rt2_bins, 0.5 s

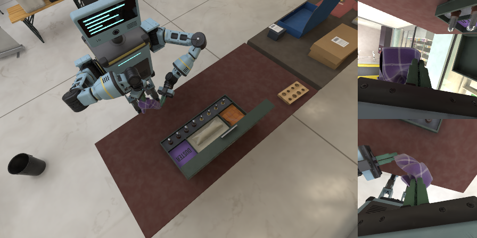R 401 -84 1187, 0 0 -100, 50 -87 0, 2. L 406 7 1030, 48 -84 -26, 87 50 0, 2. Base. Camera 1034 -203 2036, -40 21 -89, 60 79 -9

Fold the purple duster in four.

0 128 121 122 135 118 159 248 127 141 140 150 138 117 254 128 128 128
